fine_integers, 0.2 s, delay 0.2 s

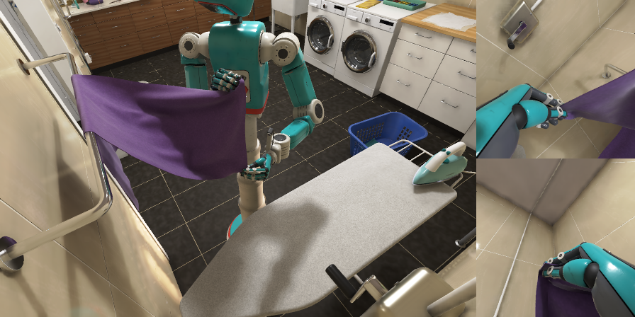R 324 84 1484, 55 80 25, 22 -43 88, 0, tips 10 27 83, 17 34 83, 3 30 84, -8 28 81, -17 30 72. L 411 109 1285, 55 -81 21, -83 -56 0, 0, tips 10 -29 83, 14 -36 84, 2 -29 83, -8 -29 81, -18 -30 72. Camera 816 242 1771, -65 -24 -72, -25 96 -9
32435,8386,148386,9164,15991,23733,0,1001,2678,8322,1674,3367,8313,266,3043,8394,-838,2839,8057,-1739,2973,7233,41104,10876,128545,14248,-7588,17675,0,952,-2866,8274,1414,-3556,8359,178,-2939,8333,-832,-2880,8064,-1753,-3003,7225

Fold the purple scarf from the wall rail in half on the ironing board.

32358,8618,148552,9630,15976,24145,2,1137,4242,7827,1316,2450,7907,319,2554,8132,-835,2924,8016,-1778,3012,7252,42603,13230,130737,14769,-8039,17117,27,1105,-4331,7784,1315,-2722,8053,293,-2590,8156,-829,-2956,8058,-1746,-3026,7221
